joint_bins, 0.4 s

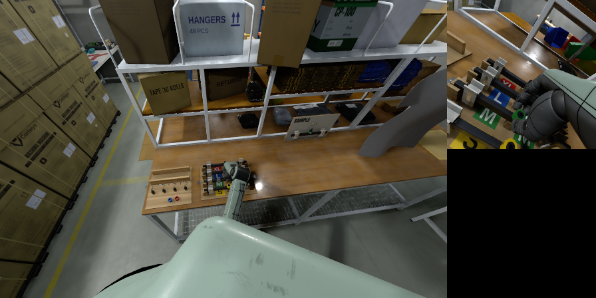R joints 85 11 95 19 -72 -23, 215 -543 85, 8 2 -100, 48 -88 2, 17, tips 20 38 148, 31 73 150, 7 75 149, -13 52 67. Torso joints 821. Base. Head -69 49. Camera 58 -73 911, 24 -61 -75, -93 -36 0

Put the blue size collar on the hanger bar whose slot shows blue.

128 129 139 127 118 132 65 128 124 128 128 133 128 129 132 128 128 127 135 128 128 128 128 128 128
